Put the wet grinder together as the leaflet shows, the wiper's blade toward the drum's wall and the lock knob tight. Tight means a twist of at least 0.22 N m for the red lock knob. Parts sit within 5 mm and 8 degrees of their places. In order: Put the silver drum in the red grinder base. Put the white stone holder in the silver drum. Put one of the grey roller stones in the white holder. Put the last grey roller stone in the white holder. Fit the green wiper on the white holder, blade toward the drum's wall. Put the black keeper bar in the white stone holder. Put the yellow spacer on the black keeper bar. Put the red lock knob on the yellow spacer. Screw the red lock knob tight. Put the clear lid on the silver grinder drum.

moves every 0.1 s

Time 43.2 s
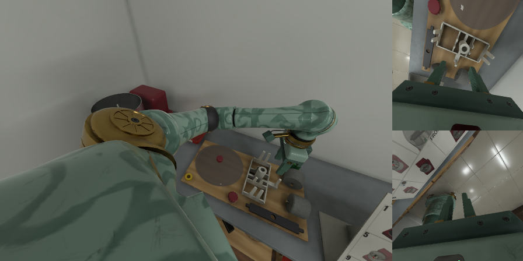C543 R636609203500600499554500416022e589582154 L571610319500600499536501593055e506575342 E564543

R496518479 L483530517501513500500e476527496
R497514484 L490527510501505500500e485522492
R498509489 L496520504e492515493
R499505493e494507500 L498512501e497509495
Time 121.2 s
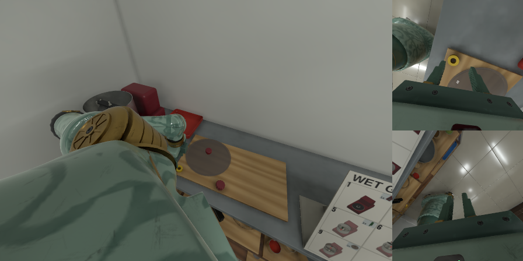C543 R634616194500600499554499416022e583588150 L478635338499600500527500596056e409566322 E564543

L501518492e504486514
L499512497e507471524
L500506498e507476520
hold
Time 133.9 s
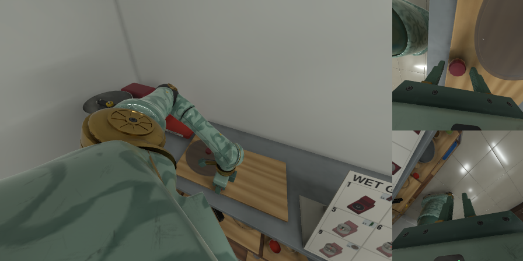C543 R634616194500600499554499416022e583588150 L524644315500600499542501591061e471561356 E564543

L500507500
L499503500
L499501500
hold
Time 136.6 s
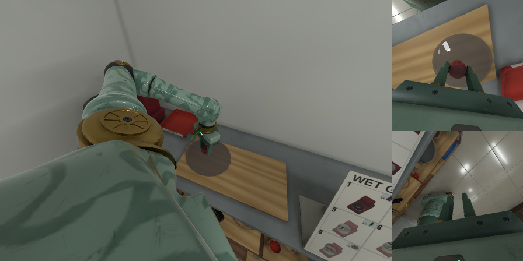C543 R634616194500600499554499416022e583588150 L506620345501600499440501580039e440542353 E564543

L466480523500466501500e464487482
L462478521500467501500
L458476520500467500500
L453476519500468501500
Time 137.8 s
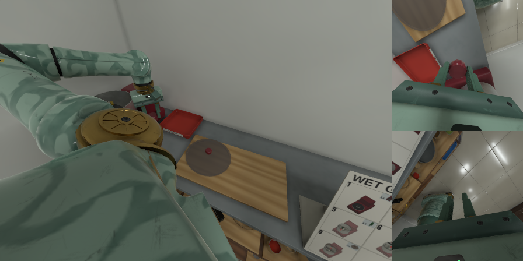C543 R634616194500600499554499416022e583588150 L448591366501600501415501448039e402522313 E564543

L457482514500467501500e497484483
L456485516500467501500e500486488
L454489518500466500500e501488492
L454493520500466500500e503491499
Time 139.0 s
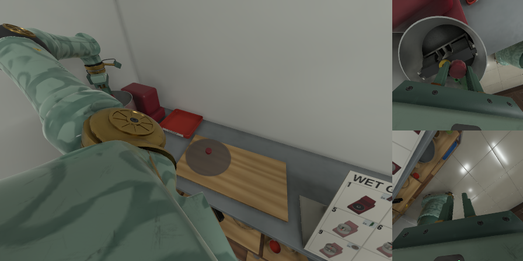C543 R634616194500600499554499416022e583588150 L394586393500600500542500409039e409519324 E564543

L475503516500480501500e511522522
L484502510500487501500e508517515
L491501506500493501500e506511509
L497501503500497501500
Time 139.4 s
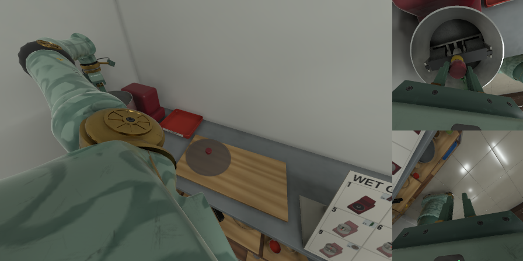C543 R634616194500600499554499416022e583588150 L386587398500600500561501421039e413526331 E564543

L500501501500499500500
hold
hold
hold
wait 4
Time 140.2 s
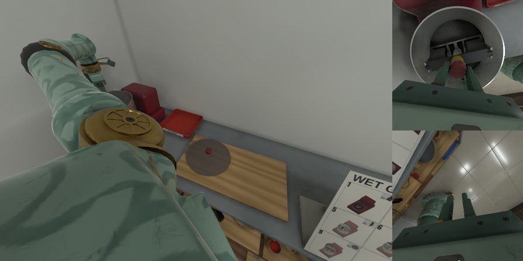C543 R634616194500600499554499416022e583588150 L386587399500600500561500421039e413527332 E564543

L499502499
L499504499501500501500
L499505499e494505495
L499505499e496507496
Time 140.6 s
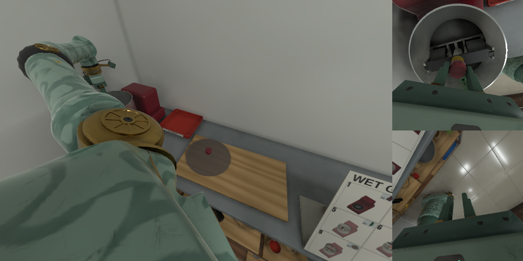C543 R634616194500600499554499416022e583588150 L386589398499600501561502421039e412528330 E564543

L499506500501500500500e497505498
L500506500
L500505500
L500508500
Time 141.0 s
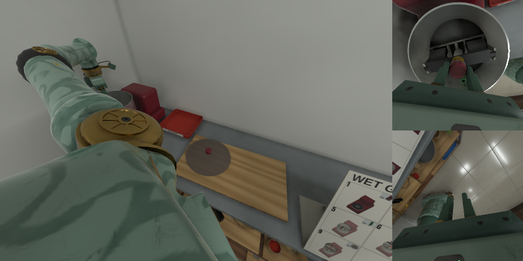C543 R634616194500600499554499416022e583588150 L385590399499600503561503421039e411529330 E564543

L499500501500500500500
L500500500499500500500
hold
hold
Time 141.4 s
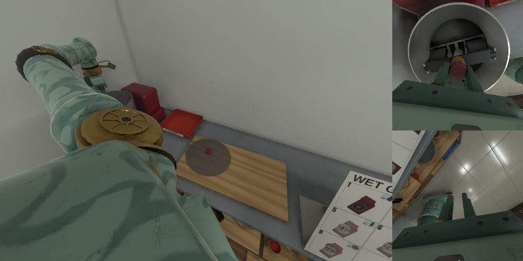C543 R634616194500600499554499416022e583588150 L385590398499600502562503421039e411529330 E564543

hold
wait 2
L500499500
L500498500
hold
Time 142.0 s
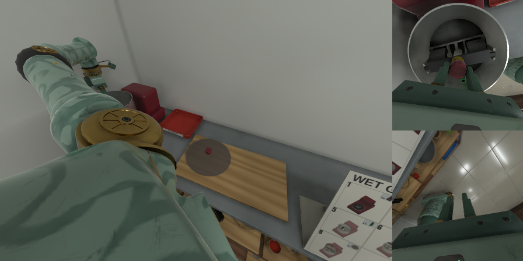C543 R634616194500600499554499416022e583588150 L386590398499600502561502421039e411528330 E564543

hold
L500500500
L500502500
L500504500
L500504500
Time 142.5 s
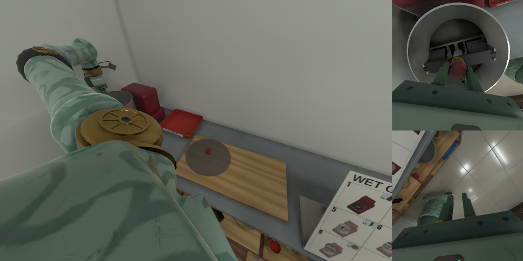C543 R634616194500600499554499416022e583588150 L386591399499600502561502421039e411529330 E564543

L500504500
L500504500
L500504499
L500504499
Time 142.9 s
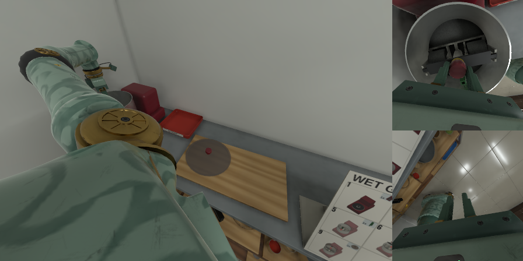C543 R634616194500600499554499416022e583588150 L386592399499600502562502421039e411530330 E564543

L500500500
hold
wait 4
L500500500499523500500
L500499500498546500500
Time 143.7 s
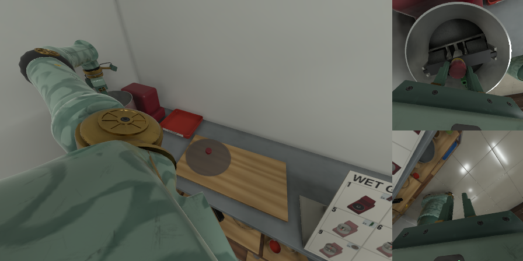C543 R634616194500600499554499416022e583588150 L386592399499600502558502418039e411530330 E564543

L500499500499554500500
L500499500499555500500
L500499500499555500500
L500499500499554500500
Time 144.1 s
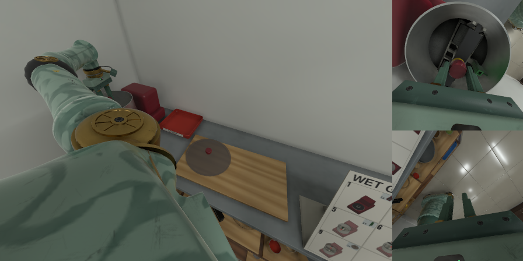C543 R634616194500600499554499416022e583588150 L386592399500600502472501404039e411534330 E564543

L500499500499555500500
L500499500500555500500
L500500500500556501500
L500500500500556501500
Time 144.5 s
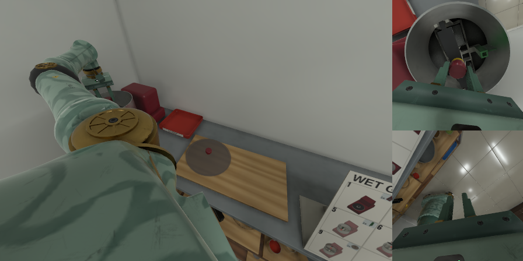C543 R634616194500600499554499416022e583588150 L386592399501600501415502447039e410538330 E564543

L500500500500554501500
L500500500500554501500
L500500500501555501500
L500500500501555501500
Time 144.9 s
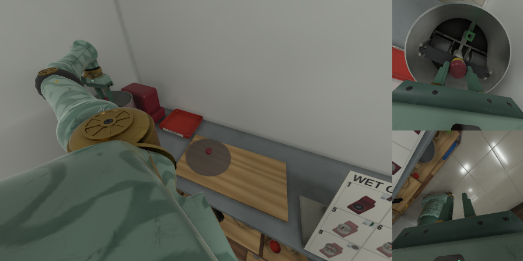C543 R634616194500600499554499416022e583588150 L386592398502600500407501536039e411541331 E564543

L500500500501555501500
L500500501501555501500
L500500501501554501500
L500500501501555500500
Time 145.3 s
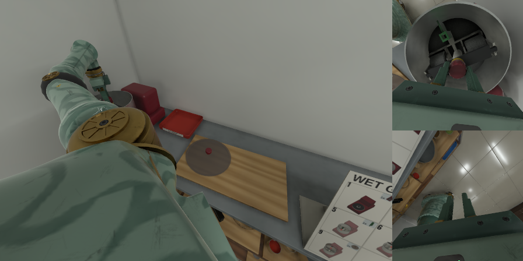C543 R634616194500600499554499416022e583588150 L386592399501600499463501593039e412543332 E564543

L500500501501555500500
L500500501502555500500
L500500501502555500500
L500500501502554500500
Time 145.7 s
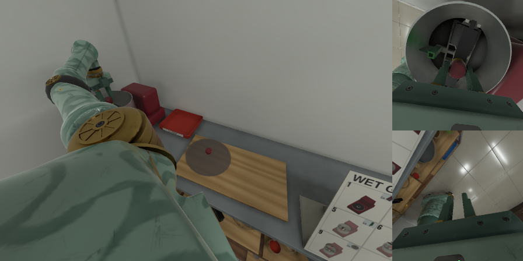C543 R634616194500600499554499416022e583588150 L386592399500600498543501590039e412545332 E564543

L500500501501555499500
L500500501501555499500
L501500501501555499500
L501500501501551499500
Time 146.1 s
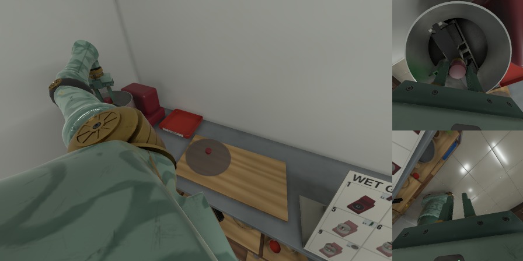C543 R634616194500600499554499416022e583588150 L386592399499600499596501529039e413547333 E564543

L500500501501532499500
hold
hold
hold
L499500500500500500500
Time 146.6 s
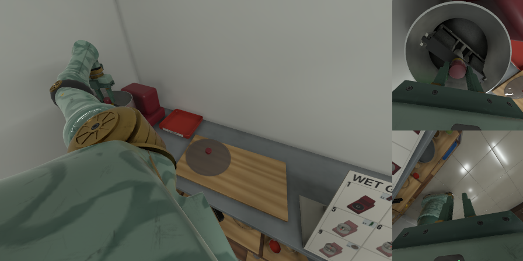C543 R634616194500600499554499416022e583588150 L386592399499600499600501501039e413548333 E564543

hold
hold
hold
L499500500500499500514
L499500500500499500511
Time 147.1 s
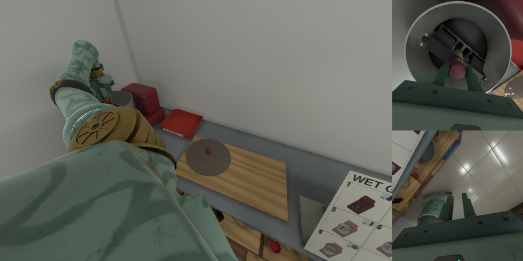C543 R634616194500600499554499416022e583588150 L386592399499600499600501500041e413548333 E564543

hold
L500500500
L501500500501491499500
L501499500501468499500
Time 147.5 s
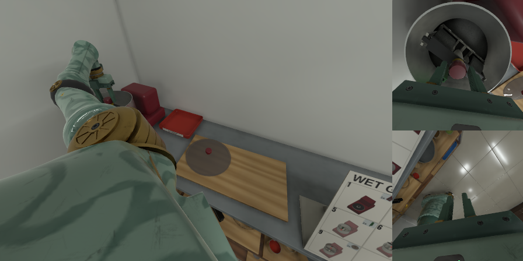C543 R634616194500600499554499416022e583588150 L386592399499600500600501506050e412548332 E564543

L500499499500450499500
L500499499500443499500
L500500500500442500500
L500500500500442500500
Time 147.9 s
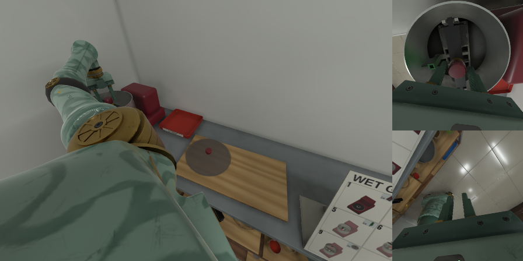C543 R634616194500600499554499416022e583588150 L386592399500600500565500576050e412546332 E564543

L500499500500441500500
L499499499500443499500
L500500500500442499500
L500500500499442500500
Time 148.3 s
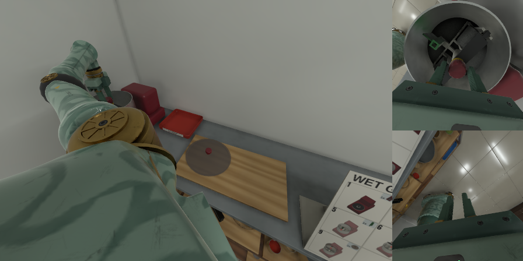C543 R634616194500600499554499416022e583588150 L386592399501600500483500599050e411543331 E564543

L500500500499442500500
L500500500500442500500
L500499499500442500500
L500499499500442499500
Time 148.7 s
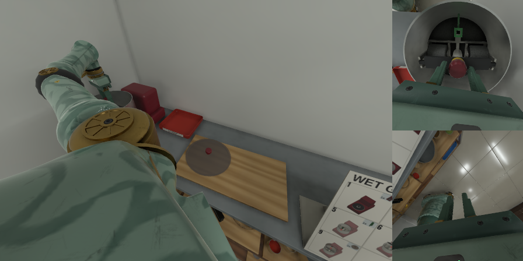C543 R634616194500600499554499416022e583588150 L386592399501600500414500550050e411540331 E564543

L500500500500443499500
L500500500500442500500
L500499500500442500500
L500499499500442499500
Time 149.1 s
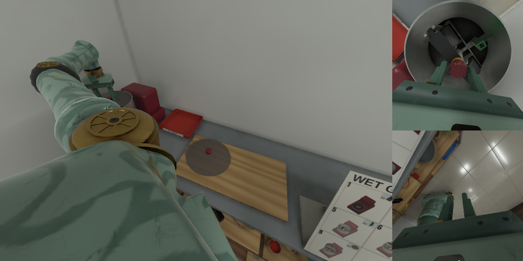C543 R634616194500600499554499416022e583588150 L386592399500600501406501466050e411536331 E564543

L500499499500442499500
L500500500500442500500
L500500500500442500500e501495501
L500499499500442499500
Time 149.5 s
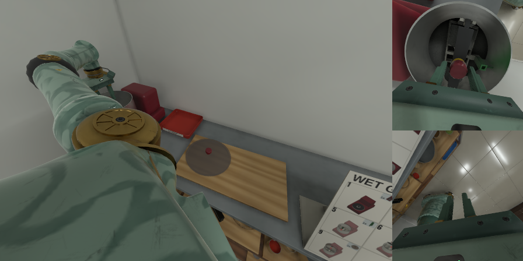C543 R634616194500600499554499416022e583588150 L386592399500600501465501406050e411533331 E564543

L500499500500442499500
L499499500500442500500
L499500500500451500500e500499500
L500500499500474500500
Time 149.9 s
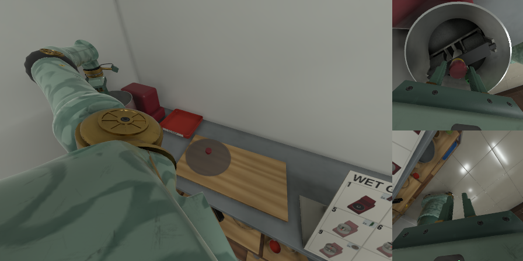C543 R634616194500600499554499416022e583588150 L386592399499600501539501408050e412531331 E564543

L500500500500493500460
L500499500500500500460
L500499500500500500490
L500499500500500500490
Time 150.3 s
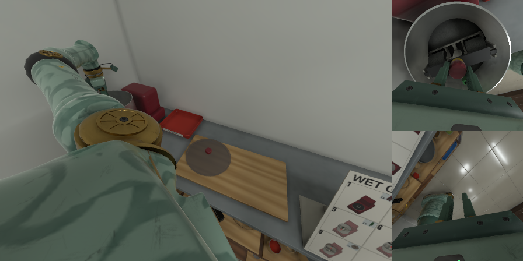C543 R634616194500600499554499416022e583588150 L386592399499600500551501414039e412531331 E564543

L500499500500509500490
L500499500500531500500
L500499500500549500500
L500499500500555500500
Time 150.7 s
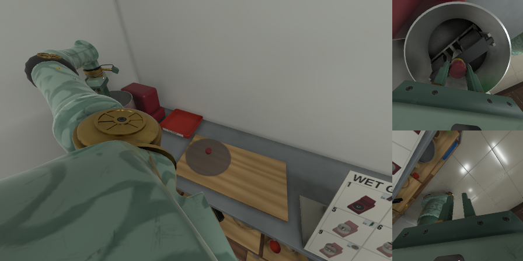C543 R634616194500600499554499416022e583588150 L386592399500600501513501401039e411533331 E564543

L500499501500556500500
L500499501500556500500
L500499501500555500500
L500499501500556500500
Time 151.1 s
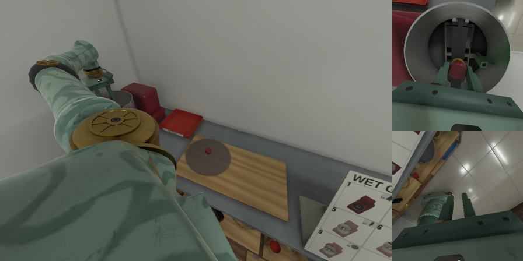C543 R634616194500600499554499416022e583588150 L386592399500600501435501424039e411536331 E564543

L500499501501557500500
L500499501501556500500
L500499502501556500500
L500499502501556500500
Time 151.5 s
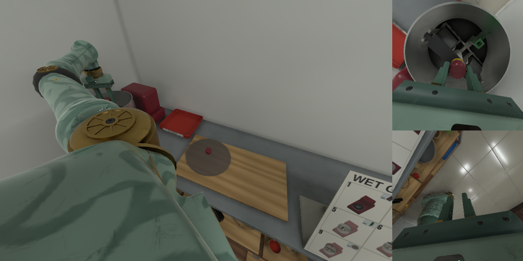C543 R634616194500600499554499416022e583588150 L386592399501600500400501498039e411539331 E564543

L500499502501557500500
L501500502501557500500
L501500502501556500500
L501500501501556500500
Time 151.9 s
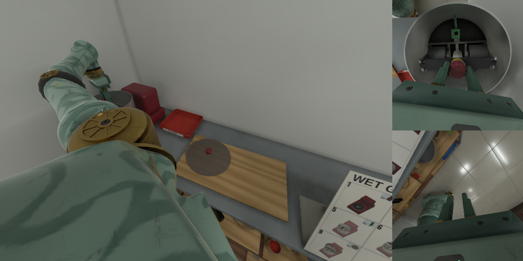C543 R634616194500600499554499416022e583588150 L386592399501600500425501566039e411542331 E564543

L501500501501557500500
L501500501501556500500
L501500501501556500500
L501500500501557499500
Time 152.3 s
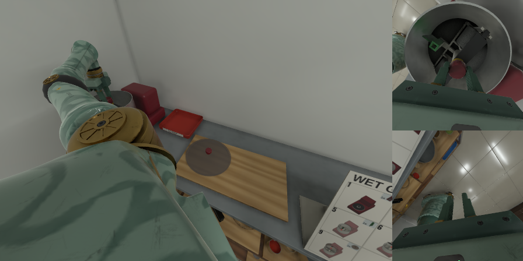C543 R634616194500600499554499416022e583588150 L386592399500600499509501600039e412545331 E564543

L501500500501557499500
L501500500501556499500
L501500500501556499500
L501500500501556499500
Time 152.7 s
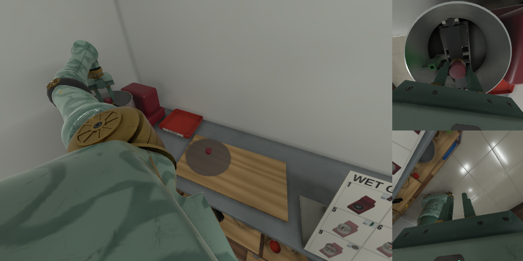C543 R634616194500600499554499416022e583588150 L386592399500600499581501559039e412547332 E564543

L501500500501556499500
L501500500501556499500
L501500500501548499500
L500500500500526499500
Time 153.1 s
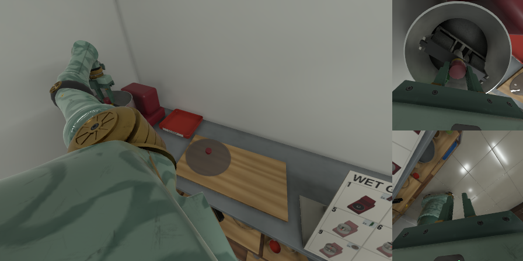C543 R634616194500600499554499416022e583588150 L386592399499600500599501484039e413548332 E564543

L500500500
hold
hold
L500500500500500499514
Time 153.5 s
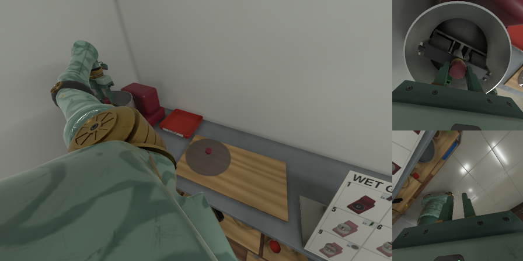C543 R634616194500600499554499416022e583588150 L386592399499600500597501477039e413549333 E564543

L500500500500500499512
hold
hold
L500499500500490500500
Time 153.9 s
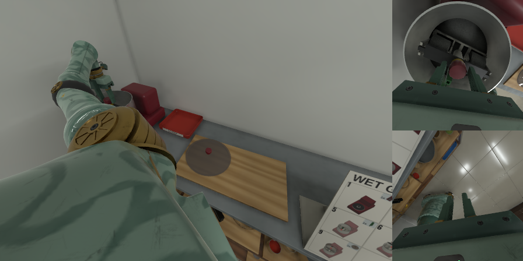C543 R634616194500600499554499416022e583588150 L386592399500600500598500479051e413548333 E564543

L500499500500468500500
L500500499500449500500e498501498
L500500499500442500500
L500500500500441500500
